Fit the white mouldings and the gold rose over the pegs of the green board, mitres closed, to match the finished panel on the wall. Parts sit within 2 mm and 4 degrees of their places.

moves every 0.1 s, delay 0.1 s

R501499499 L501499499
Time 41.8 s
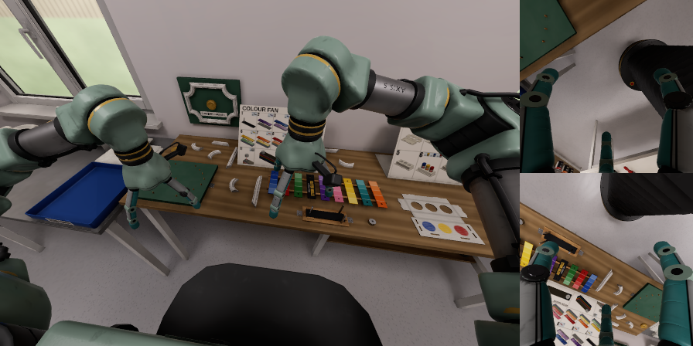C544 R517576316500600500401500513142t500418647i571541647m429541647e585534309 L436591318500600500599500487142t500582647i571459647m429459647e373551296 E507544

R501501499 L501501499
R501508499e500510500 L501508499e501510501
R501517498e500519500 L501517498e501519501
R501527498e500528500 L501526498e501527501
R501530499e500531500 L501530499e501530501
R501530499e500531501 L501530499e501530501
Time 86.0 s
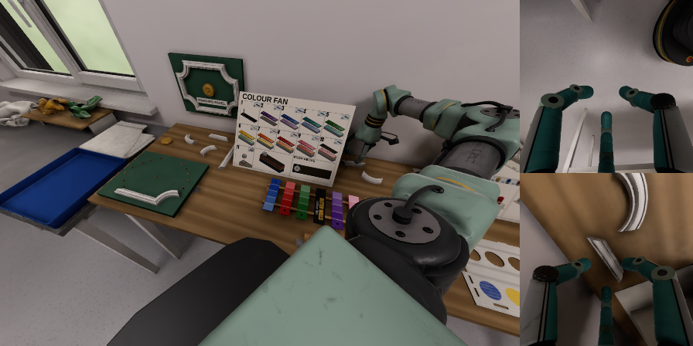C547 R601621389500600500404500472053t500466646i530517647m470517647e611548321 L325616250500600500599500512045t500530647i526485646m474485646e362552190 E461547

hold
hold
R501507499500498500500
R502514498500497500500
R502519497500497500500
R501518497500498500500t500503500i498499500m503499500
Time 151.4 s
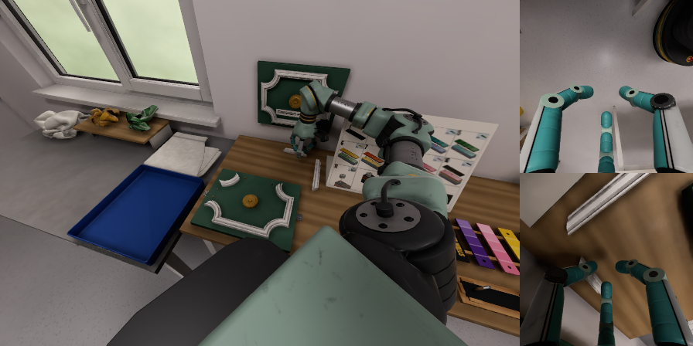C547 R542619393500600500401500484032t500476647i521512647m479512646e589563341 L326616250500600500599500512045t500530647i526485646m474485646e362552190 E461547

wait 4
R500498499
hold
hold
R500499499
hold
R500499500501500500500
R499501504505500498500
R498503509511500496500
R497505513515499495500
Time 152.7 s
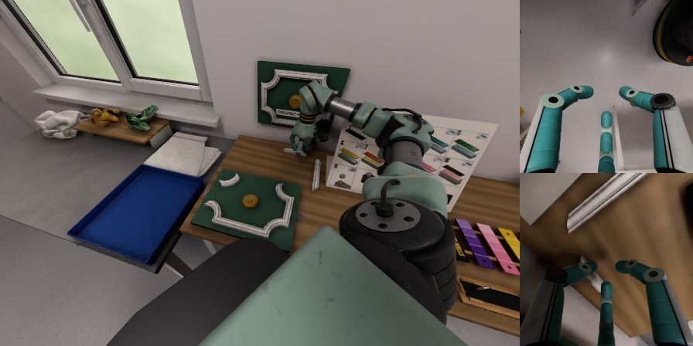C547 R541620395501600503401502484032t500476647i521512647m479512646e589563341 L326616250500600500599500512045t500530647i526485646m474485646e362552190 E461547

R498505515516499495500
R498505515515500495500
R498505515514500495500
R497506514510500496500
R498506514
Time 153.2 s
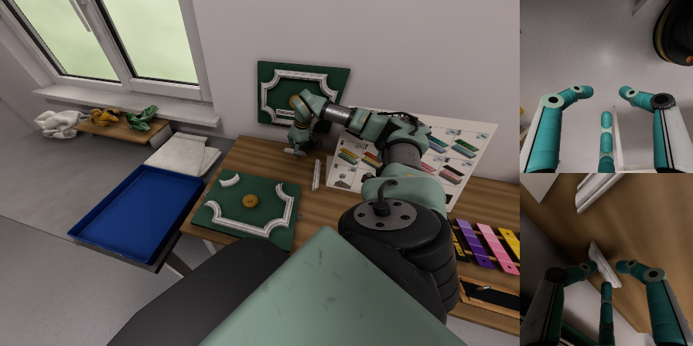C547 R540622402509596525402513485032t500476647i521512647m479512646e589565341 L326616250500600500599500512045t500530647i526485646m474485646e362552190 E461547

R499509511
R501512508
R501512503
R501509501
R501505500
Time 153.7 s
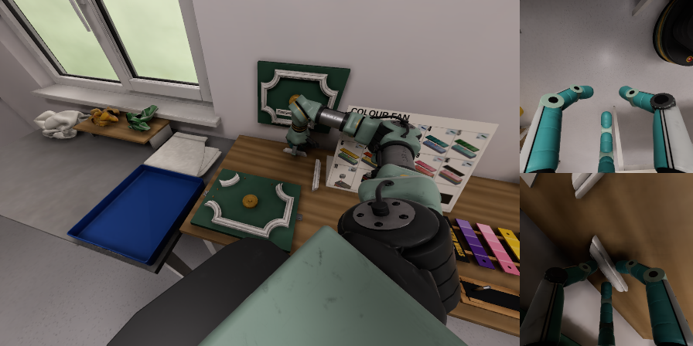C547 R540627406510596528402515485032t500476647i521512647m479512646e586568342 L326616250500600500599500512045t500530647i526485646m474485646e362552190 E461547

R500503499
R500501498
R499500496t500500499
R498500492i501501500
R496499488
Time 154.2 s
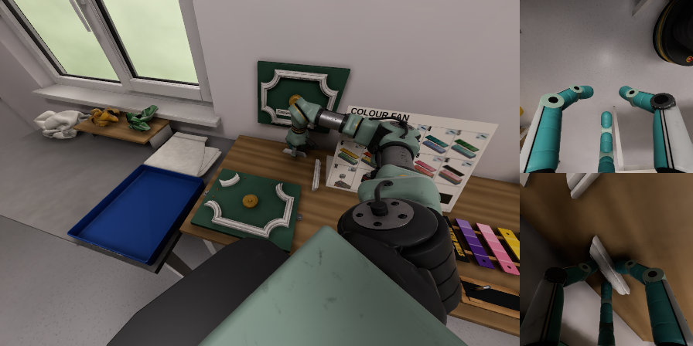C547 R540629406510595528402515485031t500476647i520511646m479512646e586568342 L326616250500600500599500512045t500530647i526485646m474485646e362552190 E461547

R495499485i502502500
R494499484
R494499484i502502500
R494498485i502501501
R495498486
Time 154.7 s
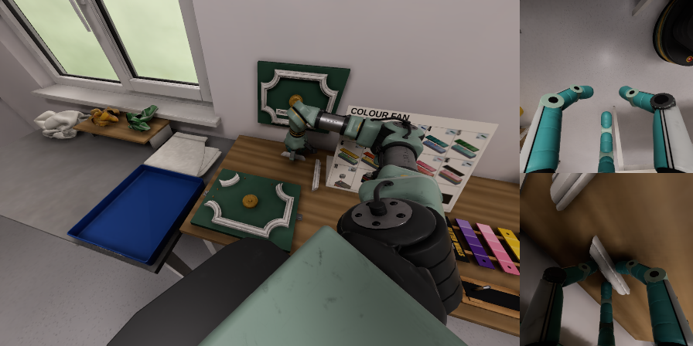C547 R537629400510595528402515485032t500476646i520512646m479512646e588568341 L326616250500600500599500512045t500530647i526485646m474485646e362552190 E461547

R496498487
R497497491t500504499i496497498m505497498
R499494495t500503500i497498499m504498499
R500489497t500499501i500500501m499500501
R500486497t500494501i505503501m494503501
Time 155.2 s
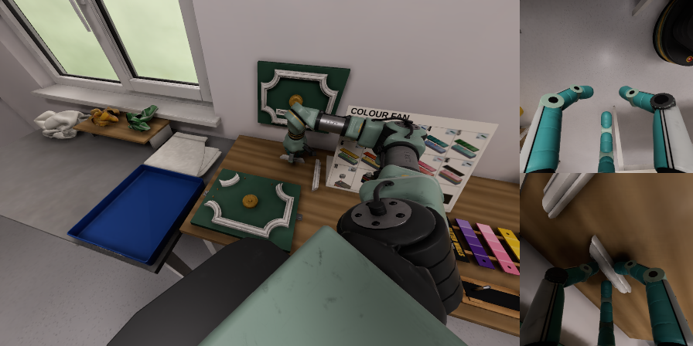C547 R535628396510595528402515485026t500479646i518511645m482510645e589567341 L326616250500600500599500512045t500530647i526485646m474485646e362552190 E461547

R500486499498499501500
R501489502496499502500
R503491505492500503500t500495500i505503500m495503500
R503493506487500504500t500496500
R504492506482500506500t500494500i506503500m494504500
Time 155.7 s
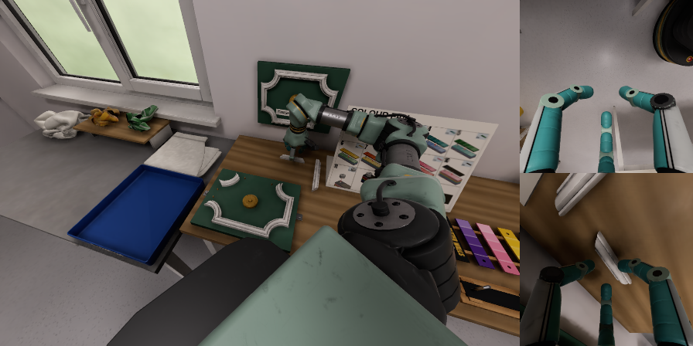C547 R536623397508597522402511484042t500471647i525514646m475514646e589566341 L326616250500600500599500512045t500530647i526485646m474485646e362552190 E461547

R504492506479500508500
R503493504484500506500
Ri501501500
hold
hold
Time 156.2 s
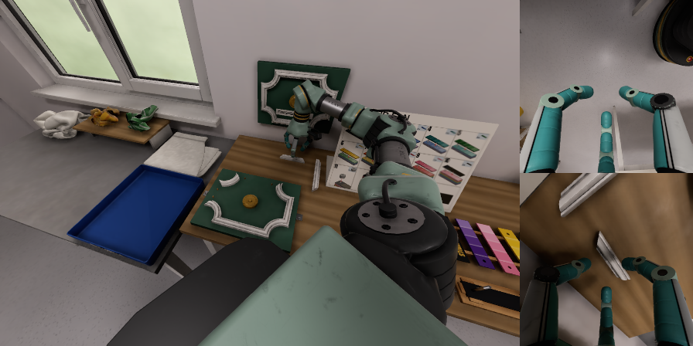C547 R537621398500600500402500482053t500466647i530517646m470517646e583565344 L326616250500600500599500512045t500530647i526485646m474485646e362552189 E461547

hold
R500499499
hold
R500500499
R499506498500497501500
R498513496500495501500
R497518496
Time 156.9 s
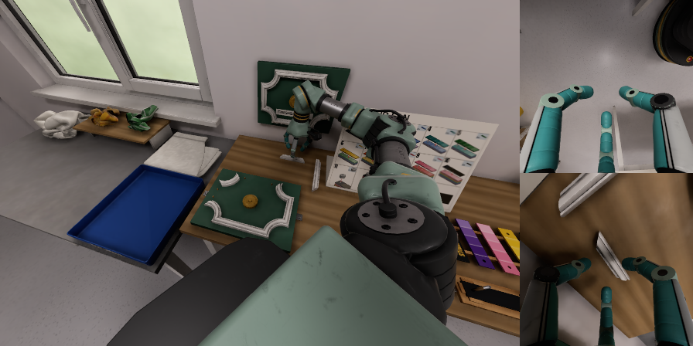C547 R537621398500600500402500482053t500466647i530517646m470518646e583566345 L326616250500600500599500512045t500530647i526485646m474485646e362552190 E461547

R498518498t500503500i498499500m503498500
R499516499t500504499i496498499m503498499
R500512499t500502500i498499500m502499500
Rt500503499i497498499m502498499
Rt500504499i495497499m505497499
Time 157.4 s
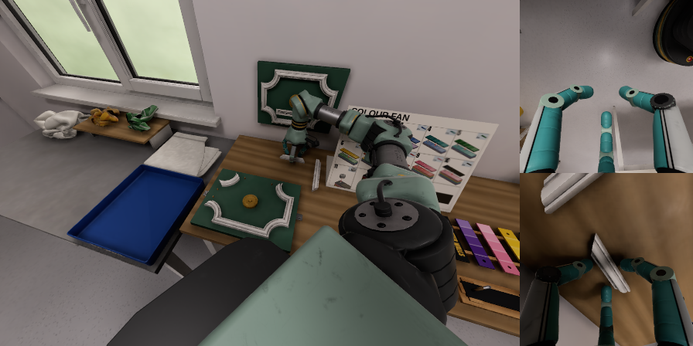C547 R535629397499600500402499478048t500469646i527516646m472516646e583569344 L326616250500600500599500512045t500530647i526485646m474485646e362552190 E461547

Rt500499501i500500501m500500501
R501499499t500502501i499499501m501500501
Rt500510501i492495501m507496501
Rt500512500i490494500m510494500
R500500499500499500500t500513500i489494500m510494500
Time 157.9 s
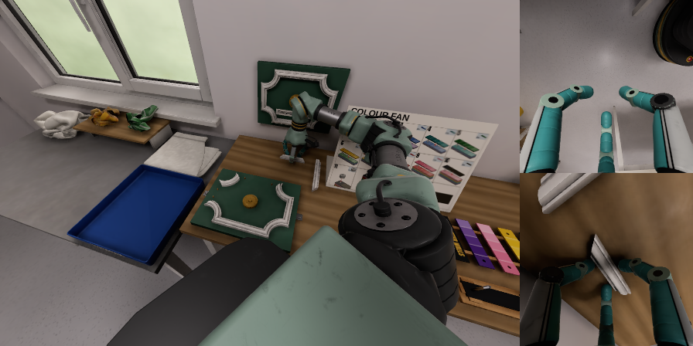C547 R536630397499600500402499478039t500474647i524513647m476514647e583569344 L326616250500600500599500512045t500530647i526485646m474485646e362552190 E461547

R500500499t500502499i497499499m504499500
Rt500503497i493496496m504500497
Rm504501497
Rm504502498
Rt500502499
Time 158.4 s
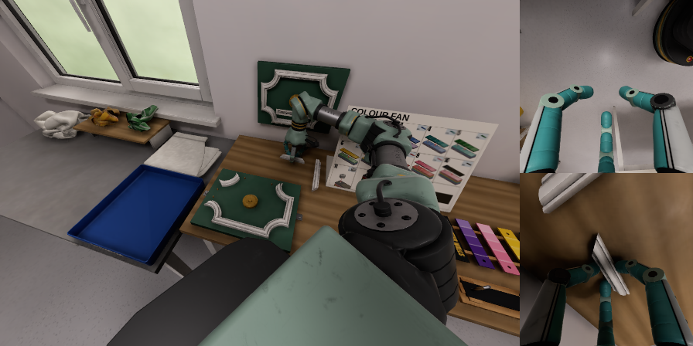C547 R536630397499600500403499477026t500481646i521512647m482509646e583569344 L326616250500600500599500512045t500530647i526485646m474485646e362552190 E461547

hold
hold
R500498499
R500495499
R500486499m503503499
R500475499
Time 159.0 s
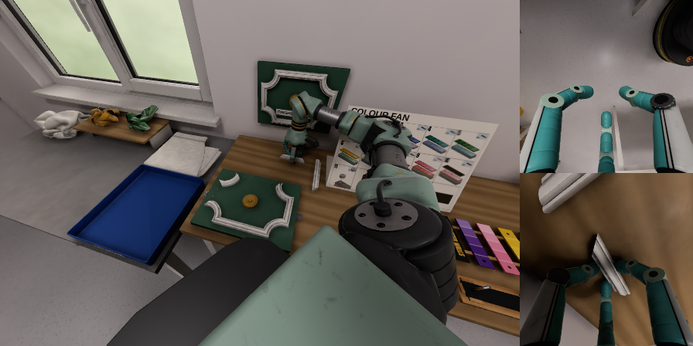C547 R535629397500600500403499477026t500481646i521512647m482510645e582569344 L326616250500600500599500512045t500530647i526485646m474485646e362552190 E461547

R497464498
R494460496
R490469493
R487483490
R490494492
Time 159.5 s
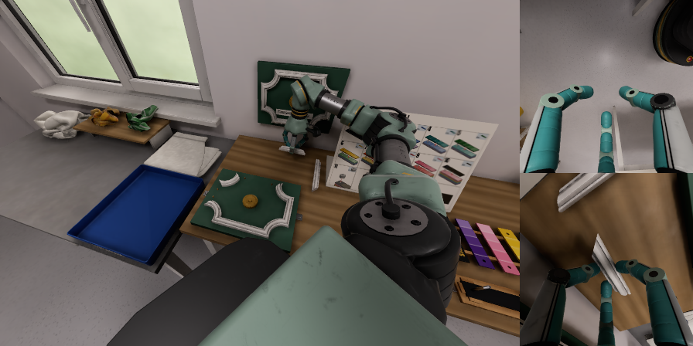C547 R534617397499600500403499477027t500481646i521512647m482510645e582564345 L326616250500600500599500512045t500530647i526485646m474485646e362552190 E461547

R495498495
hold
hold
hold
R496498495500492500500
R491498491500482500500
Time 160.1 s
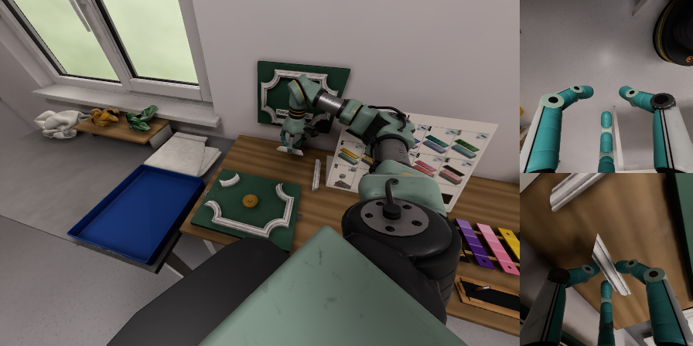C547 R531615394499600500403499477027t500481646i521512647m482510645e582564346 L326616250500600500599500512045t500530647i526485646m474485646e362552190 E461547

R484499487500470500500
R479500485501462500500
R477500483501457500500
R476499482500456500500
R476498482500455500500
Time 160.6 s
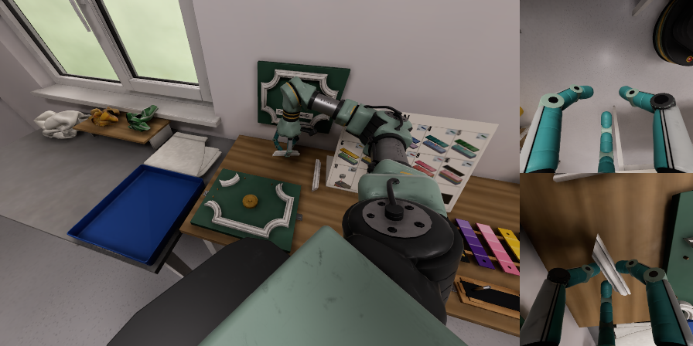C547 R524616390500600500421500438027t500481646i521512647m482510645e580563347 L326616250500600500599500512045t500530647i526485646m474485646e362552190 E461547

R476498483500456500500
R477497484500456500500
R477497483500456500500
R477497483500456501500
R477498483500456501500
